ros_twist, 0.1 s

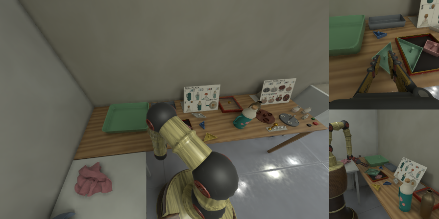R 526 92 888, 79 -17 -58, -21 -98 0, 25. Base. Camera 52 176 1779, 64 -16 -75, -23 -97 0

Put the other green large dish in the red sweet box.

twist: {linear: {x: 0.001, y: 0.001, z: -0.009}, angular: {x: 0.00, y: 0.00, z: 0.00}}
gripper: {position: 0.025}
cmd_vel: {linear: {x: 0.000, y: 0.000}, angular: {z: 0.00}}
